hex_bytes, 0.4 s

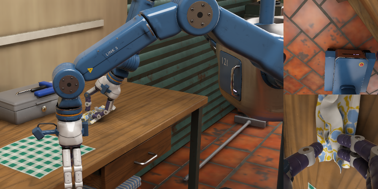R -169 532 1539, -51 84 17, 80 54 -26, 19, tips 0 -20 145, 12 17 147, -12 17 146. L -160 497 964, 0 100 0, -22 0 98, 126, tips 0 75 145, 12 -74 147, -12 -74 147. Camera 567, 0 29 96, 100 -1 0

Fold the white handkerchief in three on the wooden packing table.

801839810791804813F4580083F8008007B68018007B6801800800800800800800000800800800800800800800800800
